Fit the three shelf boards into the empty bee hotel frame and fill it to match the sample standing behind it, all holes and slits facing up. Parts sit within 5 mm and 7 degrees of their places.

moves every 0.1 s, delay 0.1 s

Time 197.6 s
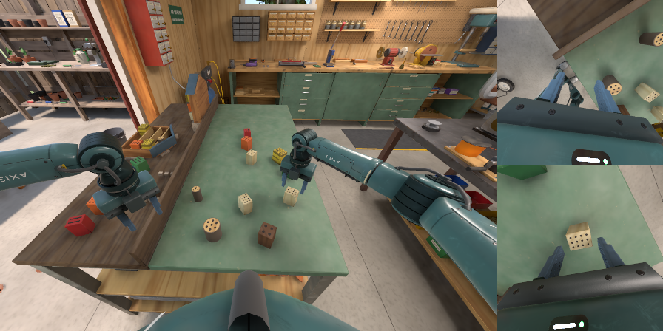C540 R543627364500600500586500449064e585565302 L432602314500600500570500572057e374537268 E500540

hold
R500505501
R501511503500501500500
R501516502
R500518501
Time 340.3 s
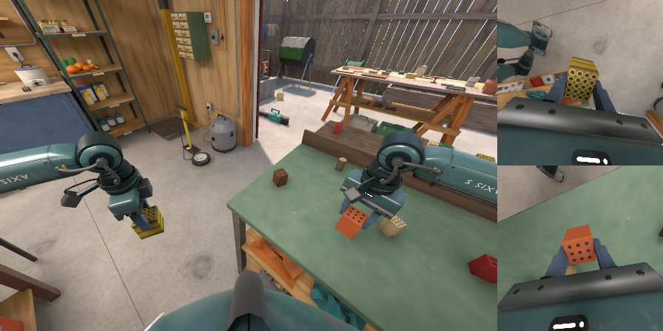C540 R569602315500600499435500576047e628549267 L432602314500600500461500592047e374541267 E500540

B497527569
B497524561
B498521553
B498517542
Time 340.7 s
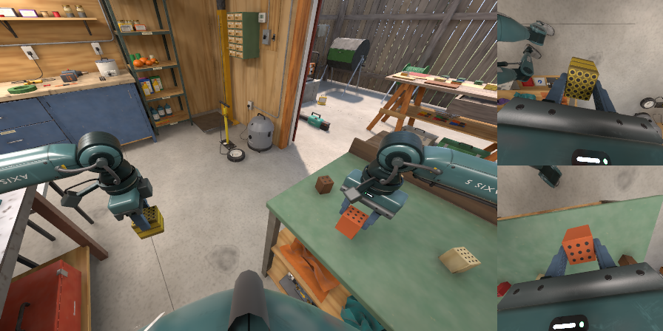C540 R569602315500600499435500576047e628549267 L432602314500600500461500592047e374541267 E500540

B499513532
B499508520
B501504509
B507502509
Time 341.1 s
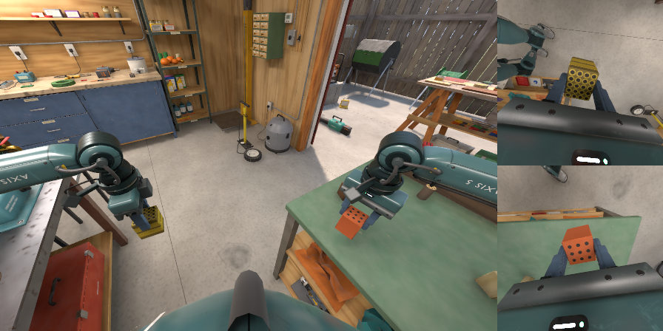C540 R569602315500600500435500576047e628549268 L432602314500600500461500592047e374541268 E500540

B517504520
B530509536
B542513549
B551517560
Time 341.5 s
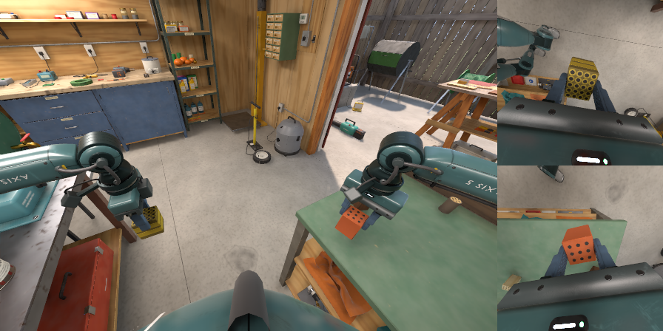C540 R569602315500600500434500576047e627549268 L432601315500600500461500592047e374541268 E500540

B558519569
B562521574
B563521575
B561521573
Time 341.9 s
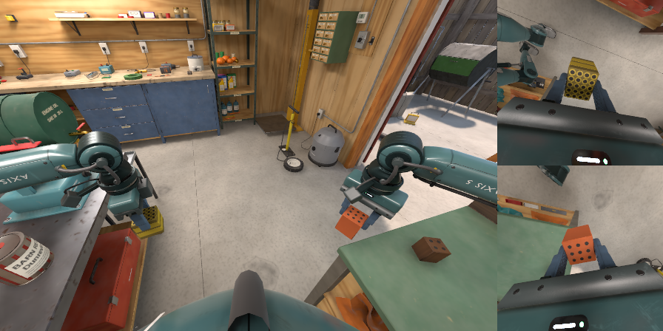C540 R569602315500600499435500576047e627549267 L432602314500600500461500592047e374541267 E500540

B557519568
B549517560
B541513550
B530509536
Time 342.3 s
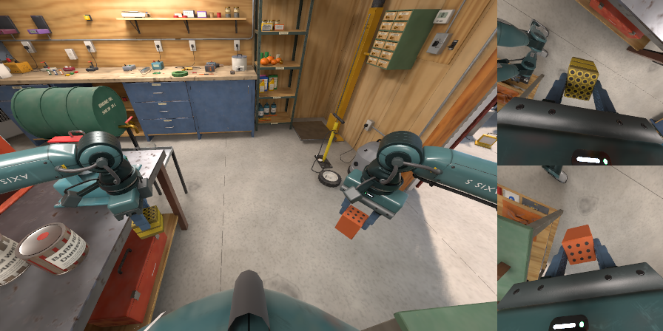C540 R569602315500600499435500576047e628549267 L432602314500600500461500592047e374541267 E500540

R501499498501500500500 B518505521
hold
B503500497
B507500490
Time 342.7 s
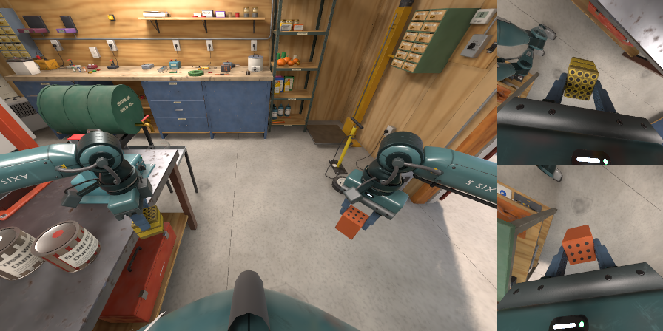C540 R569602315500600500435500576047e628549268 L432602315500600500461500592047e374541268 E500540

B513500486
B519501481
B524501476
R500499500 B529501471
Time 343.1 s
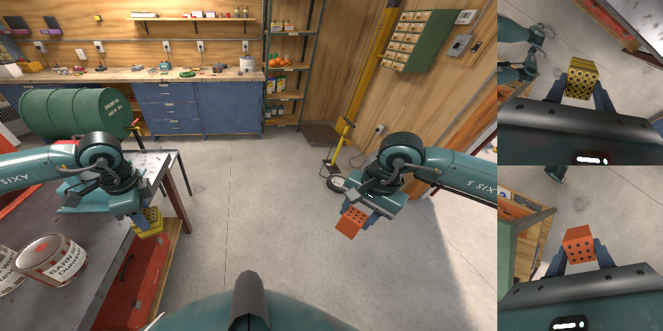C540 R569602315500600500435500576047e628549267 L432602315500600500461500592047e374541268 E500540

B533500466
B537500462
B541501457
B545501453
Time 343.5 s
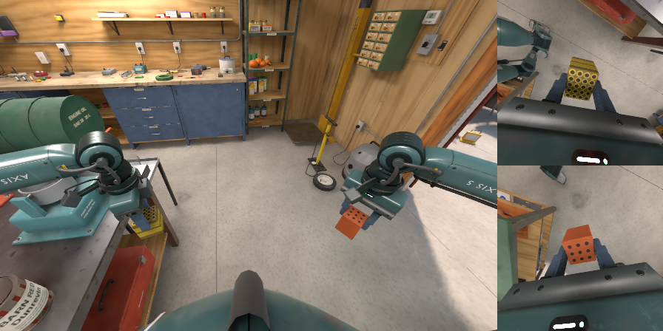C540 R569602315500600500435500576047e628549267 L432602314500600500461500592047e374541268 E500540

B549500448
B553499445
B557499441
B560500437
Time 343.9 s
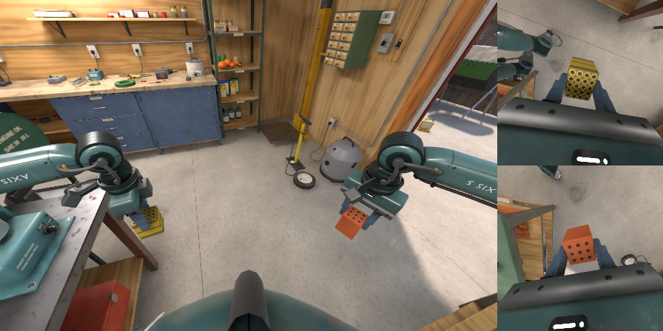C540 R569602315500600500435500576047e628549267 L432602315500600500461500592047e374541268 E500540

B562500434
B565499431
B568498428
B571498426
